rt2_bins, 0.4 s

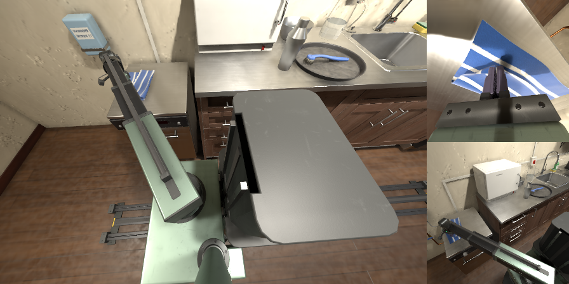R 431 -672 762, -1 0 -100, 76 -64 0, 3. Base. Camera -49 102 1341, -3 -52 -85, -100 7 0

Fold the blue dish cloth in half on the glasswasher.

0 128 128 158 128 128 128 241 128 128 128
